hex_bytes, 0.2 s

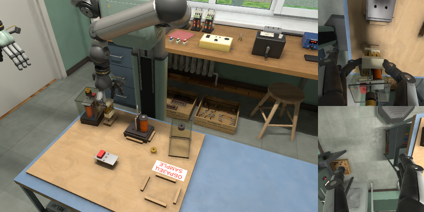R -668 486 900, 0 100 0, 92 0 -38, 126, tips 0 -75 145, 23 74 147, 0 74 147, -23 74 147. L -227 615 773, -1 100 0, -38 0 -92, 43, tips 0 35 145, 23 -82 144, 0 -26 146, -23 -82 144. Base. Camera 755, 0 64 77, 100 0 0

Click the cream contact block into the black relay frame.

8008008008008008000008008008008008008008008008008008008009CB8466C97FF8027F2C5E800800800800800800800800800800800800800800800
